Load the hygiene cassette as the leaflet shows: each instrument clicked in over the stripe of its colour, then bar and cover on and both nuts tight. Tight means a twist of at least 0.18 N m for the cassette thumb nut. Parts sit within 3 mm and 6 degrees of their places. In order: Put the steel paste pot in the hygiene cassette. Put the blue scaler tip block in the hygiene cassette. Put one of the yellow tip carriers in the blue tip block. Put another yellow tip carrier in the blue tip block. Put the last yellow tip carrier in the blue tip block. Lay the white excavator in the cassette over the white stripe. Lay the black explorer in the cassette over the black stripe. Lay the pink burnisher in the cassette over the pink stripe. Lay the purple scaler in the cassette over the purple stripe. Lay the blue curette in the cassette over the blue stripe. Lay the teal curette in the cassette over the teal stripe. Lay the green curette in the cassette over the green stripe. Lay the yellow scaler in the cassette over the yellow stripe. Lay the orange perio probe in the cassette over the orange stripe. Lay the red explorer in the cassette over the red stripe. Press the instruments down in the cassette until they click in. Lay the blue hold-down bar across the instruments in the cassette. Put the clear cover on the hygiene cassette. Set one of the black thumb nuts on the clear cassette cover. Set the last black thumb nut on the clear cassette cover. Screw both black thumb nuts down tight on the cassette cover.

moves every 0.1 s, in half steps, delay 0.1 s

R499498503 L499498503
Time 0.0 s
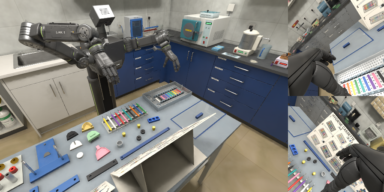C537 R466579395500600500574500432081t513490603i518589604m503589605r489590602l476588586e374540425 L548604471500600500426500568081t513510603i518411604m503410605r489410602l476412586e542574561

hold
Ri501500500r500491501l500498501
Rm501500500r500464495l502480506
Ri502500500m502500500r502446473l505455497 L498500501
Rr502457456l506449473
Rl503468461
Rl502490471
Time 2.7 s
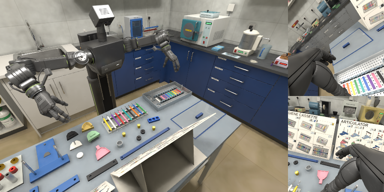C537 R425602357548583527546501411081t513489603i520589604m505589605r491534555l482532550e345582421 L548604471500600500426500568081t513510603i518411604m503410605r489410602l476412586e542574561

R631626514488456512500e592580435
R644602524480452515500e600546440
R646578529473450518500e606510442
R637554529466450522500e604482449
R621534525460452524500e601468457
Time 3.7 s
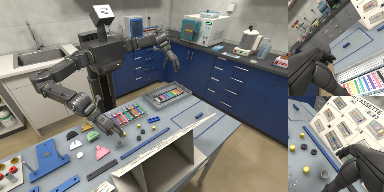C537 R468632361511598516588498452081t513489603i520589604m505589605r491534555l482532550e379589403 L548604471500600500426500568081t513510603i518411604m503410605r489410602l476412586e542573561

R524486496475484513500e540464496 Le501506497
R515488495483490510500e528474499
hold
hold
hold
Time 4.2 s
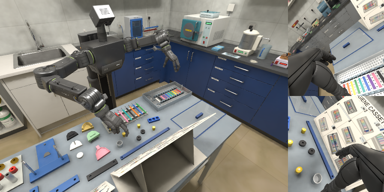C537 R473630360501600501593500462081t513489603i520589604m505589605r491534555l482532550e386583402 L548604471500600500426500568081t513510603i518411604m503410605r489410602l476412586e542574561

hold
hold
hold
hold
R498496505
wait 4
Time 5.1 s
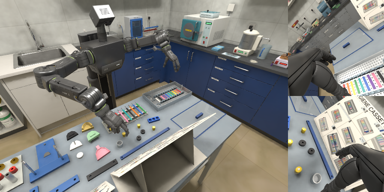C537 R473630360500600500593500463081t513489603i520589604m505589605r491534555l482532550e386582402 L548604471500600500426500568081t513510603i518411604m503410605r489410602l476412586e542574561

R499512503t500504501i500494501m500496500
R501530502t500509501i500488501m500491500
R501554502t500511501i500486501m500488500
R502570504t500513500i500489500m500488500
R500572504t500512500i500490500m500488500
R499560503t500506500i500496500m500494500
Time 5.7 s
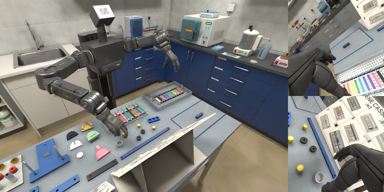C537 R474637360500600501593500463062t513501605i520574606m505577605r491534555l482532550e386585402 L548604471500600500426500568081t513510603i518411604m503410605r489410602l476412586e542574561

R499538503t500506500i500496500m500495500
Rt500505500
Rt501520497i499491499m500491498r500500498l501501498
Rt500502500i500499500m500498500r501500500l501500500
Rt500496500i500502500r500500501
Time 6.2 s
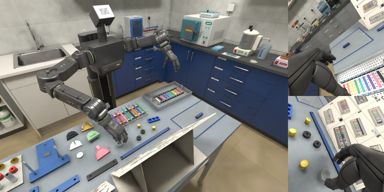C537 R474645360500600500593500463040t513515604i520566605m505567605r491534555l482533550e387588402 L548604471500600500426500568081t513510603i518411604m503410605r489410602l476412586e542574561

Rr500500501
R498500501
R496510500498498501500
R495522498
R495540498
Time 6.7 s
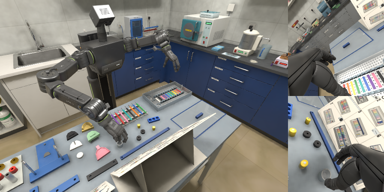C537 R473645360500600500593500463044t513511604i520568605m505567605r492534556l482533550e387588402 L548604471500600500426500568081t513510603i518411604m503410605r489410602l476412586e542574561

R496550500
R496548502e510514498
R496536502
hold
hold
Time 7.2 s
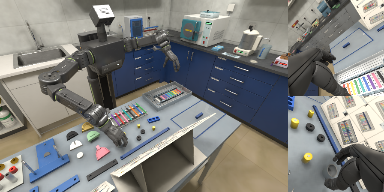C537 R473653359500600500593500464044t513511604i520568605m505567605r492534556l482533550e388591402 L548604471500600500426500568081t513510603i518411604m503410605r489410602l476412586e542573561

R499502503
hold
L499498503
hold
Rt500504500i500497500m500497500
Rt500506500i500495500m500495500
Rm500495500
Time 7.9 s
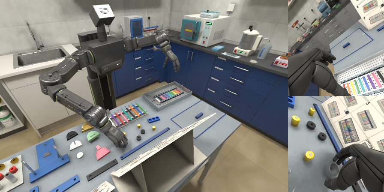C537 R473655359500600500593500463043t513511604i520567605m505567605r492534556l482533550e388591402 L548604471500600500426500568081t513510603i518411604m503410605r489410602l476412586e542573561

Rt500504500i500495500m500495500
Rt500504500i500495500m500495500
Ri500495500m500495500
Rt500504500i500495500m500495500
Rt500504500i500495500m500495500
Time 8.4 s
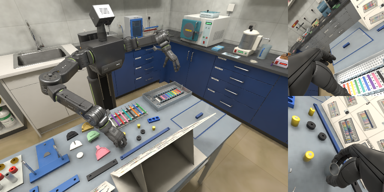C537 R473655359500600500593500463028t513519604i520559605m505559605r492534556l482533550e388591402 L548604471500600500426500568081t513510603i518411604m503410605r489410602l476412586e542573561

R499496503t500499500i500494500m500499500
R499490503t500506499i500497499m500497499r500500499l500500499
R497478503t501514496i499495498m500495497r500500497l500500498
R500454504t501518496i499495498m500493497
R504430509t501513497i499495499m500495498l501500498
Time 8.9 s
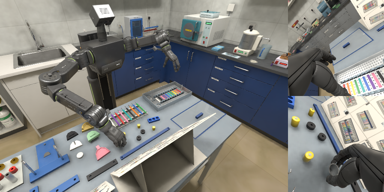C537 R473654359500600500593500463024t513519604i520556605m505556605r492534555l482533549e388591402 L548604471500600500426500568081t513510603i518411604m503410605r489410602l476412586e542573561

R518416527500498500500t501513497i499493498m500493498r500500498l501500498
R536416552500496500500r500500498
R558434586500494500500r500500498l500500498e524462500
R577454615500492500500t501515496i499492498r500500498l500500498
R589474631500492500500t501516496i499491498m499492497r500500498
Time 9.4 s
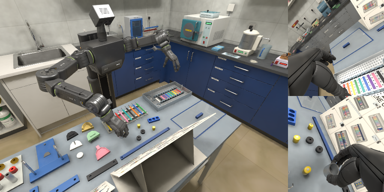C537 R477640366500600500594500465023t513520604i520556605m505556605r492534551l483533547e387585402 L548604471500600500426500568081t513510603i518411604m503410605r489410602l476412586e542573561

R592486639500490500500t501518495r500500498l500501498
R596494641500490500500r500501498e580478502
R596498643500490500500m500492497e590478506
R599500644502490499500l500501499e599480511
R599500644501490497500e606484516
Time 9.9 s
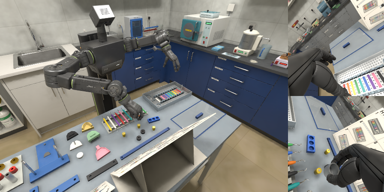C537 R495637391499600499596500470023t513521604i520556606m505555605r492534548l482534544e399580402 L548604471500600500426500568081t513510603i518411604m503410605r489410602l476412586e542574561

R598500647501490497500i499490497r499501499
R596500648501490497500
R595504646500490500500
R593508640500492500500e619502546
R584522625500492500500e611508549
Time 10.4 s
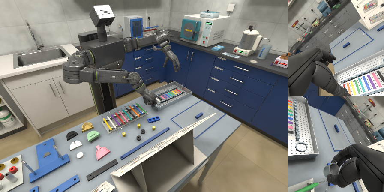C537 R515638419500600499597500477023t513521604i520556605m505555605r491535548l482534543e420578406 L548604471500600500426500568081t513510603i518411604m503410605r489410602l476412586e542574561

R571534606e595516547
R552540578e574522539
R535534550
R518522527501500497500
hold
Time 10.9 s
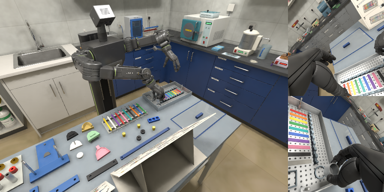C537 R529644439499600499598501480023t513521604i520556605m505555605r491535548l482534543e439581415 L549604471500600500426500568081t513510603i518411604m503410605r489410602l476412586e542574561

hold
hold
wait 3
R497500497
hold
hold
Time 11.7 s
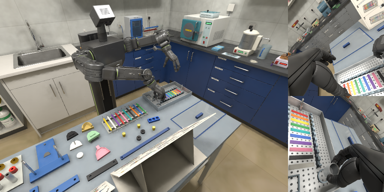C537 R530645440500600500598500480023t513521604i520556605m505555605r491535548l482534543e439581415 L548604471500600500426500568081t513510603i518411604m503410605r489410602l476412586e542574561

hold
hold
R499502498496500506500
R499506498493500514500
R499512498491500519500
R499514498490500522500
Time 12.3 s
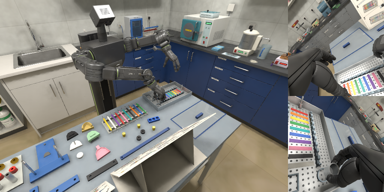C537 R530646439497600498598502480023t513521604i520556605m505555605r491535548l482534543e440581416 L548604471500600500426500568081t513510603i518411604m503410605r489410602l476412586e542574561

R499520498492500517500
R497524499
R496524500
R496518500
R496512500
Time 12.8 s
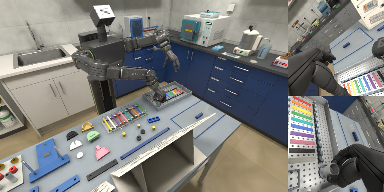C537 R530650439487599494597511479023t513521604i520556605m505555605r491535548l482534543e445582419 L549604471500600500426500568081t513510603i518411604m503410605r489410602l476412586e542574561

R498508501
R502506504
hold
R501502502504500494500
R496502500509500485500
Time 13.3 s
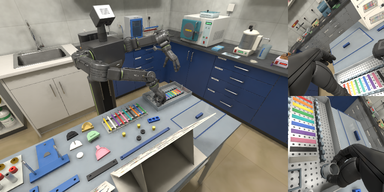C537 R530652439487599494597511480023t513521604i520556605m505555605r491535548l482534543e445583419 L548604471500600500426500568081t513510603i518411604m503410605r489410602l476412586e542574561

R491502495513500481500e472508477
R489504494513500479500
R491504495511500484500
hold
R496504500
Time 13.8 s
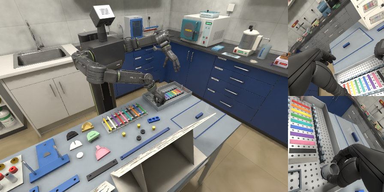C537 R530653438498600500598502480023t513521604i520556605m505555605r491535548l482534543e441585416 L548604471500600500426500568081t513510603i518411604m503410605r489410602l476412586e542574561

R496502500
hold
Rt503518495i498490497m500493498r500501499l500501499
hold
hold
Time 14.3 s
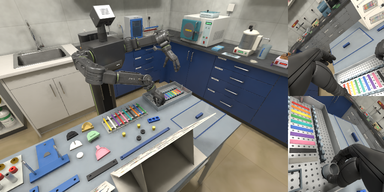C537 R529653438499600502598501480023t513521604i520556605m505556605r491536547l482535543e440585415 L548604471500600500426500568081t513510603i518411604m503410605r489410602l476412586e542574561

Rt501509498i499495499m500496499
Rt499500500i501500500m500500499r500499501l500499501
R496496502t499499500i500501500m500501500
R496494502t499498500i500501500m500501500
R498488501t500498500i500502500m500502500
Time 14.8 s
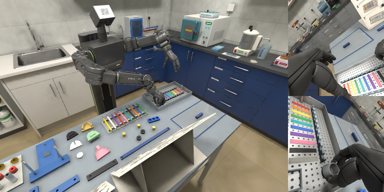C537 R529653438499600502598501480026t513519605i520558606m505557605r491535547l481535543e440585415 L548604471500600500426500568081t513510603i518411604m503410605r489410602l476412586e542574561

R498478501t500497500i500502500m500503500
R497460497500502500500t500495500i500505500m500506500r500500502l501499502
R495444493500506500500t500497500r500498503l501499503
R493436484500520500500m500504500r500499505
R490440472500534500500r500500503l501498503
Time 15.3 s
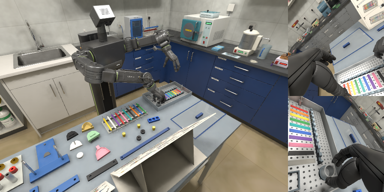C537 R529648438499600502598501479035t513515604i520563606m505562605r491534549l482534545e439583415 L548604471500600500426500568081t513510603i518411604m503410605r489410602l476412586e542574561

R488452457500550500500r500500502
R485466447497562499500r500500502l500499502e502476505
R484480439497570499500l500500501e506478508
R484488435497574499500r500500502
R484494435498576501500l500501501
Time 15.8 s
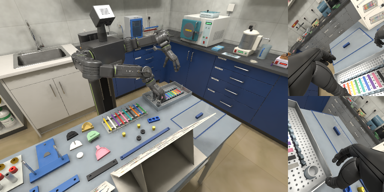C537 R527640430500600502586501450037t513515604i520564606m505564605r492534554l482532548e438577415 L548604471500600500426500568081t513510603i518411604m503410605r489410602l476412586e542574561

R482498436498576501500
R482502434496574502500r500500501e525486522
R481508432496568502500l500500501e525486522
R481516427496554500500e517494514
R481522427497538499500
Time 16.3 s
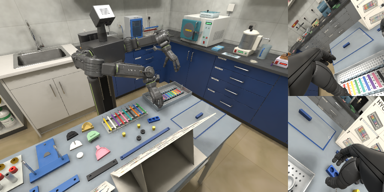C537 R524640416500600501548501413037t513515604i520564606m505564605r492534555l482533550e441575418 L548604471500600500426500568081t513510603i518411604m503410605r489410602l476412586e542574561

R483526437
R486524449500512500500
R491516469
hold
hold
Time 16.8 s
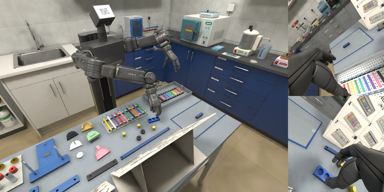C537 R522644406500600500536500407037t513515604i520564606m505564605r492534556l482533550e441577417 L548604471500600500426500568081t513510603i518411604m503410605r489410602l476412586e542574561

hold
hold
R496514502t500497500i500503500m500502500
R496530502498498501500
R496552502t500498500
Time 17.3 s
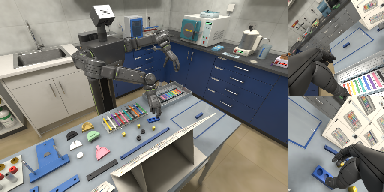C537 R522645405500600500536500407039t513513604i520565606m505565606r492534556l482533550e441578417 L548604471500600500426500568081t513510603i518411604m503410605r489410602l476412586e542574561

R496562500
R496558502e511532504
R498544501e511522506
R498526501
hold
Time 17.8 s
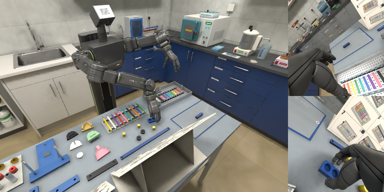C537 R522656405499600500537500407042t513512604i520567606m505566606r492534556l482533550e442583417 L548604471500600500426500568081t513510603i518411604m503410605r489410602l476412586e542574561

hold
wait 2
Rt500503500i500497500m500497500
Rt500506500i500495500m500495500
R497498503i500494500m500495500
Rt500505500i500494500m500495500
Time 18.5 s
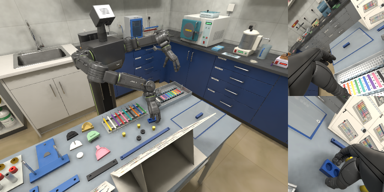C537 R522657405499600499537500407035t513516605i520563606m505563606r492534556l482533550e443584418 L548604471500600500426500568081t513510603i518411604m503410605r489410602l476412586e542574561

Rt500504500i500494500m500494500
R498498501t500504500i500493500m500495500
Rt500504500i500493500m500494500
Rt500503499i500497499m500498499
Rt501510498i499496498m500497498r500500498l501501499
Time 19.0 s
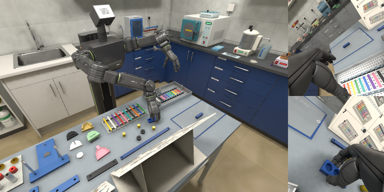C537 R522657406499600499537500407025t513519605i520556606m505557606r492534556l482533550e443584418 L548604471500600500426500568081t513510603i518411604m503410605r489410602l476412586e542574561

Rt501516495i499494497m500495497l501500498
Rt501517496m500494498r500500497l501500498
R498490501i499492498m500493498l501500498
R496480502r500500498l501500498
R496456502r500500498l500500498
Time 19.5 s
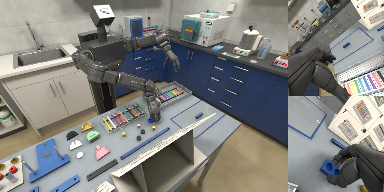C537 R522656406499600499537500407023t512521604i520556605m505557605r492534553l483533548e443583418 L548604471500600500426500568081t513510603i518411604m503410605r489410602l476412586e542574561

R495434504499496498500t502515496r500500498l500500498
R494422511500488500500
R493420523500476500500r500500498l500500498
R492436541500458500500e468458488
R489454555500444500500e462466484
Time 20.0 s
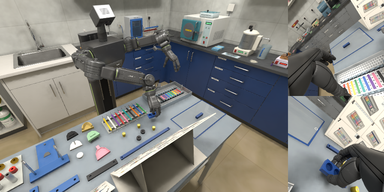C537 R522645407500600499542499409023t513520604i520556605m505557605r492533550l482533545e440578416 L548604471500600500426500568081t513510603i518411604m503410605r489410602l476412586e542574561

R490470566500432500500r500501498l500501499e461476482
R489480573502426499500e463488481
R489486575502422499500e466492482
R488492576503422501500e469494485
R488496576500420500500
